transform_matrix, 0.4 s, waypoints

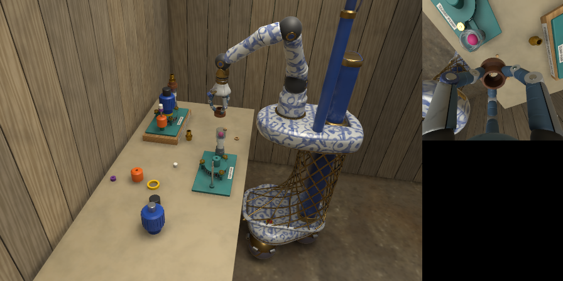R 420 101 258, 0 -1 -100, 47 -88 1, 35, tips 0 -24 145, 23 13 146, -23 12 145. Base. Camera 293 1491 1042, 10 -81 -57, -99 -14 3
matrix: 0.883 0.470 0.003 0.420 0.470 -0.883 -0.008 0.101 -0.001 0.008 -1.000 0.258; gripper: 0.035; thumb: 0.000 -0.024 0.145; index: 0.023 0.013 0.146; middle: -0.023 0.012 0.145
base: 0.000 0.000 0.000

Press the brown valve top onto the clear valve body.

matrix: 0.885 0.466 0.002 0.404 0.466 -0.885 0.002 0.172 0.003 0.000 -1.000 0.257; gripper: 0.021; thumb: 0.000 -0.002 0.133; index: -0.009 -0.005 0.126; middle: 0.010 -0.002 0.125
